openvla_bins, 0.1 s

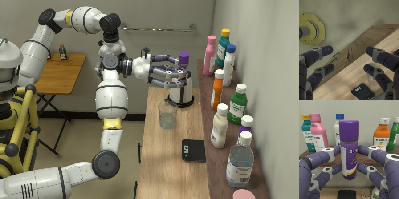R 152 -126 1672, 99 11 4, -4 59 -80, 40, tips 30 -32 234, 29 34 234, -29 34 234, -29 -32 234. L -206 -133 2047, 0 81 59, 70 -42 57, 89, tips 30 57 235, 29 -57 235, -29 -57 235, -29 58 234. Camera 1439, 0 -81 -59

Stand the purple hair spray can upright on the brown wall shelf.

132 126 127 128 128 128 32 128 128 128 128 128 128 128 128 128 128 128 128 128 128 128 128 128 128 113 128 128 128 128 128 128 128 128 128 128 128 128
